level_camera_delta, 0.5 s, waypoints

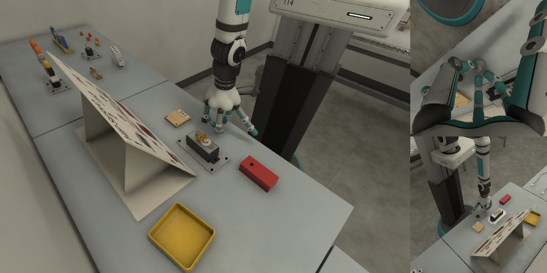R 63 477 515, 0 100 0, -73 0 -68, 22, tips 0 -20 147, 113 -37 129, 11 15 146, -11 15 147, -111 -36 131. Base. Camera 1334, 2 73 69, 100 -3 0

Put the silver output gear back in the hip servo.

R501513499500500500501t500500499i500500500m500500500r500501500l498499498 B500500500
